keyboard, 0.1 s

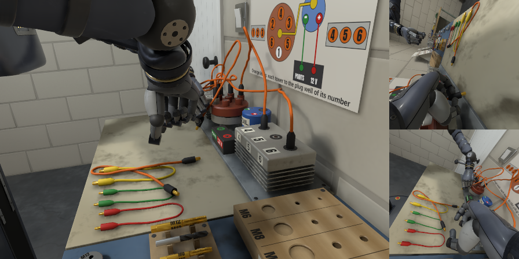R -69 176 409, -17 98 2, 13 0 99, 12, tips 17 28 106, 17 66 108, 7 43 74, -10 40 66, -21 39 60. L 4 276 747, 46 88 -9, 12 4 99, 3, tips 17 -33 107, 18 -58 109, 7 -44 63, -10 -42 56, -22 -42 51. Base. Camera 321, -2 37 93, 100 6 0

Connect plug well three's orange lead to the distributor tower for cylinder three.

L> d1 r11 s3 q4 l1 x3 ring 0 -2 0
